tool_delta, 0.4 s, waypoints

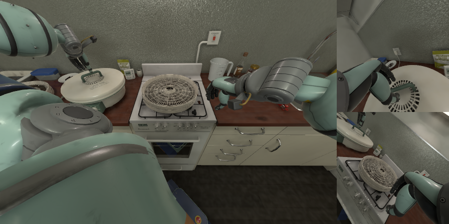R 169 280 321, 4 97 24, -32 -21 92, 33, tips 15 23 124, 21 71 125, 4 71 126, -12 72 121. L -439 268 590, -4 97 25, 80 18 -58, 33, tips 15 -23 124, 21 -71 125, 4 -71 125, -12 -72 121. Camera 1372, -1 72 69, 100 1 0

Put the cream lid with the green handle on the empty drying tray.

R500500500500500500501t500501500i500501500m500500500r500499500 L502495546499502507501t500500500i500500500m500500500r500500500
